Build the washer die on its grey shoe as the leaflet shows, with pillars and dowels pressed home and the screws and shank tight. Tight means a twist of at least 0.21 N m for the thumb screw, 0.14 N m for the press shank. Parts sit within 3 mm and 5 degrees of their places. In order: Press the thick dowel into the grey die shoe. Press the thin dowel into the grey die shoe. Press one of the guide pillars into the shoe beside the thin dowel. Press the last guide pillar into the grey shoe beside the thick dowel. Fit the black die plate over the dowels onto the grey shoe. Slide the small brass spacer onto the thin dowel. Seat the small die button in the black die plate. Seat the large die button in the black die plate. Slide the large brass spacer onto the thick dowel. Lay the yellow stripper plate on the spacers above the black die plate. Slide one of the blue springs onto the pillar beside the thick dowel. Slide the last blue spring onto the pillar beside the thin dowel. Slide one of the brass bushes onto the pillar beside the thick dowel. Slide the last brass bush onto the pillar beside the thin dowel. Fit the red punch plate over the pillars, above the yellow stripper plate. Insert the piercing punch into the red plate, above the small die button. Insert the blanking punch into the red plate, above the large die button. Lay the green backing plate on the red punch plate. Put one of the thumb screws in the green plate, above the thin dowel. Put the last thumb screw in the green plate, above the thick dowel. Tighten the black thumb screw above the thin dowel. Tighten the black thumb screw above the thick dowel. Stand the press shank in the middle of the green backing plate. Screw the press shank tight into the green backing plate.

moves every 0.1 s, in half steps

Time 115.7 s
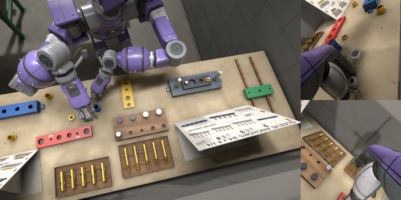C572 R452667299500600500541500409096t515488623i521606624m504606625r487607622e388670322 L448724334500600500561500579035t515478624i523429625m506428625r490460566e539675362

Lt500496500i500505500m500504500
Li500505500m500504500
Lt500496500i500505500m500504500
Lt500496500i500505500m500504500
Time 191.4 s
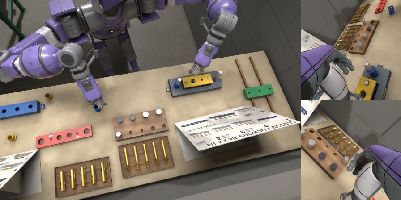C572 R455686311500600500543500410049t514514624i524579625m506579626r490540566e372657333 L563684351501600500547500588055t515488624i524418625m506418625r490460566e585660440

R410502464500518500500e435522554 L407502475
R408502465500518500500e438522556 L404504474500504500500
R412500467500518500500e446520554 L405502471
R413504469501518502500 L406502473498502501500
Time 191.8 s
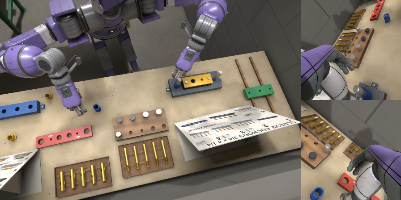C572 R436686304500600500531500405049t514514624i524579625m506579626r490540566e360662344 L543685345501600500549499587055t515488624i524418625m506418625r490460566e584656432

R413504469498518501500 L405502476499504503500
R411504470498518501500 L405504476
R412502472500518500500 L407504475
R410502468500518500500 L407504470
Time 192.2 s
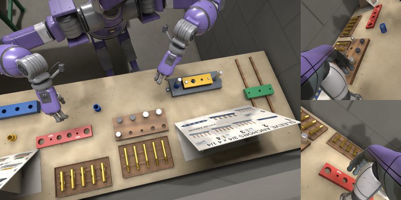C572 R418687298500600500518500402049t514514624i524579625m506579626r490540566e352666355 L523685340500600500551500586055t515488624i524418625m506418625r490460566e582651419

R412504467500518500500 L410504468500502500500e473468430
R412506467501518502500 L409506467
R411506470501518502500 L409508467
R413508469498516501500e486514530 L410510468498500501500
